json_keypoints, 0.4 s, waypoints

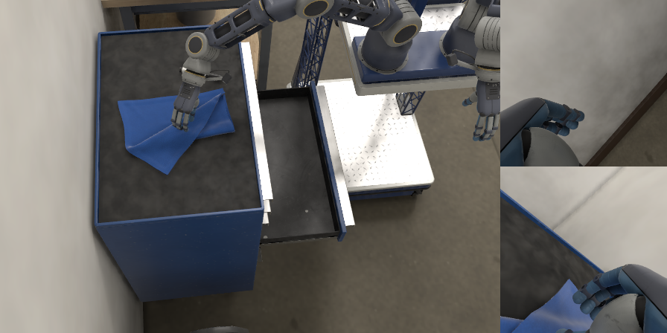R 426 -769 458, 24 -11 -96, 84 -47 27, 30, tips 13 18 105, 18 61 105, 3 60 105, -11 61 102. L 617 -73 663, 0 0 -100, -100 0 0, 81, tips 13 10 103, 18 -89 104, 3 -89 105, -11 -90 102. Camera 1254 -731 1745, -46 8 -88, 12 99 3
{"right": {"points": [397.3, -755.6, 573.9, 405.4, -757.5, 451.6, 447.3, -781.1, 464.9], "thumb": [12.6, 18.2, 104.6], "index": [17.9, 61.1, 105.5], "middle": [3.2, 60.4, 105.0], "ring": [-10.6, 61.2, 102.0]}, "left": {"points": [616.8, -73.4, 783.3, 566.2, -73.3, 663.4, 666.8, -73.3, 663.2], "thumb": [12.6, 10.3, 103.3], "index": [17.8, -89.0, 104.3], "middle": [3.4, -89.5, 105.3], "ring": [-10.6, -90.1, 102.1]}}

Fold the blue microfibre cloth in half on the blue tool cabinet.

{"right": {"points": [522.8, -834.8, 559.8, 516.2, -824.9, 437.7, 545.5, -866.0, 443.3], "thumb": [12.5, 17.5, 104.7], "index": [17.9, 61.0, 105.5], "middle": [3.1, 60.3, 105.0], "ring": [-10.5, 60.6, 102.0]}, "left": {"points": [616.6, -73.5, 783.4, 566.2, -73.5, 663.4, 666.8, -73.5, 663.3]}}
